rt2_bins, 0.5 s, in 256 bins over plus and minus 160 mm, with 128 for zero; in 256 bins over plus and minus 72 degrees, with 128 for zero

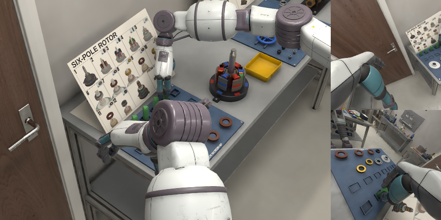R 859 -227 68, 0 0 -100, -33 94 0, 13, tips 21 40 153, 34 73 155, 9 72 154. L 585 357 437, 0 0 -100, -100 0 0, 119, tips 21 14 152, 30 -130 154, 6 -130 154. Camera 219 851 1242, 36 -60 -72, -86 -51 0

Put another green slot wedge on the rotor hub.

0 128 128 130 128 128 128 255 129 139 125 127 120 126 127 122 126 128 128 128 128 128 128 0 128 128 128 128 128 128 128 128 128
